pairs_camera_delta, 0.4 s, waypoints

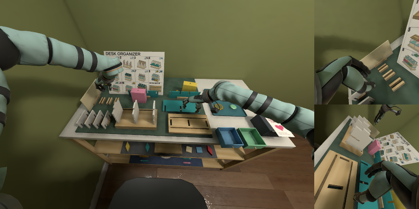R 188 26 591, 0 65 76, -85 -40 35, 54, tips 12 6 104, 17 73 105, 3 73 105. L -287 -89 599, -1 47 88, 100 3 0, 22, tips 12 -22 104, 18 -57 106, 3 -57 105. Base. Camera 1377, 0 -65 -76

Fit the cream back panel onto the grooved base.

R: position x=-1 y=+0 z=+0 thumb thumb_x=+0 thumb_y=+0 thumb_z=+0 index index_x=+0 index_y=-1 index_z=+0 middle middle_x=+0 middle_y=+0 middle_z=+0 | L: position x=-151 y=-20 z=+48 rotation rx=-2.5 ry=+1.1 rz=+0.0 grip=+1 thumb thumb_x=+0 thumb_y=+1 thumb_z=+0 index index_x=+0 index_y=+0 index_z=+0 middle middle_x=+0 middle_y=+0 middle_z=+0 | base forward=+0 left=+0 turn_left=+0.0
